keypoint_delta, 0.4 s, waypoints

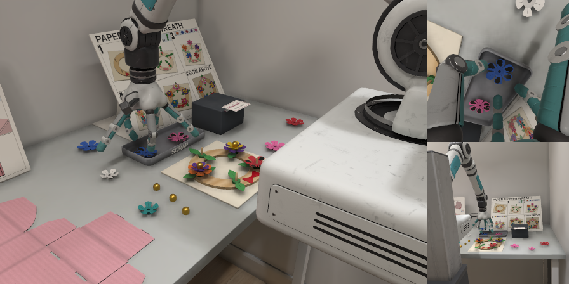R -152 396 798, 0 100 0, -39 0 92, 63, tips 0 -39 146, 113 -37 129, 23 32 146, -23 32 147, -113 -37 129. Base. Camera 442, 1 45 89, 100 -3 0

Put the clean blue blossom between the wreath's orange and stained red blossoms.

R490475500492500492508500508t500498500i500500500m501501500r499501500l499500500 B500500500
